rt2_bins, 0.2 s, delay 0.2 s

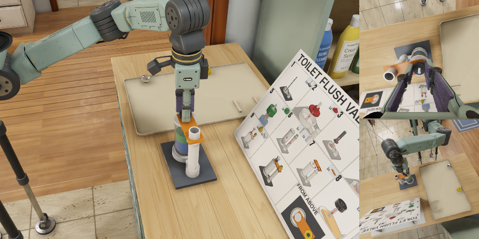R 694 -315 1025, 0 -1 -100, 20 98 -1, 27. Base. Camera 513 -931 1565, 19 72 -66, 97 -25 1

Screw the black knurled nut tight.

0 128 128 128 128 128 128 172 128 128 128
